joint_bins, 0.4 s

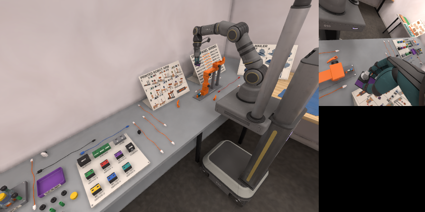R joints -5 29 -12 73 -158 -91 54, 488 3 305, 12 -27 -96, -45 84 -29, 19, tips 12 22 104, 20 54 105, 5 54 105. Torso joints 585. Base. Camera -243 882 785, 66 -42 -62, -61 -79 -11

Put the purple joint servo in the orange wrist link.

108 131 74 116 111 108 55 14 129 128 128 128 128 128 128 128 127 128 128 128 128
